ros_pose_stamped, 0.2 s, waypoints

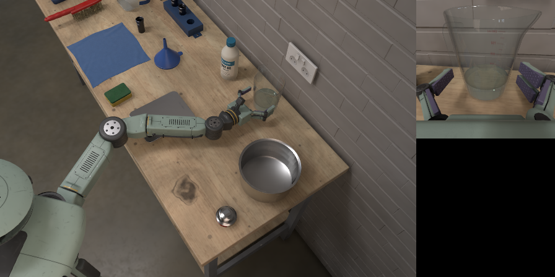R 871 -585 957, 77 -63 -9, -63 -78 0, 120. Camera -87 -581 2198, 51 11 -86, 21 -98 -1
pose: {position: {x: 0.8708, y: -0.5847, z: 0.9568}, orientation: {x: 0.697, y: -0.246, z: 0.635, w: 0.224}}
gripper: {position: 0.1199}

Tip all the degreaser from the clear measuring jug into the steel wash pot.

pose: {position: {x: 0.8858, y: -0.5983, z: 0.9558}, orientation: {x: 0.697, y: -0.246, z: 0.635, w: 0.224}}
gripper: {position: 0.1200}
